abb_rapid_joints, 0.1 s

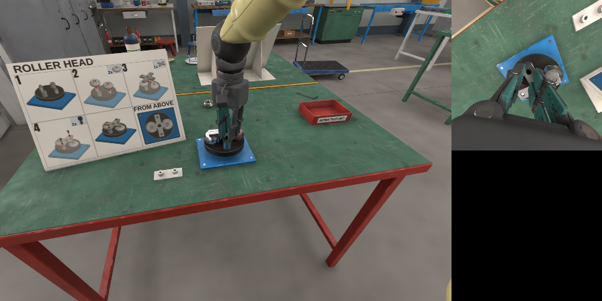R joints 160 7 21 114 -17 -51 69, 631 -94 925, 0 0 -100, 66 75 0, 19. Torso joints 405. Camera 134 -12 1264, 76 -11 -64, -14 -99 0
MoveAbsJ [160.4,7.0,20.6,113.7,-16.8,-51.0,69.3], vmax, fine, tool0;
g_MoveTo 19.0;
Set_torso [404.9];

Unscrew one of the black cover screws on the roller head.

MoveAbsJ [160.3,6.9,20.6,113.8,-17.0,-50.8,69.3], vmax, fine, tool0;
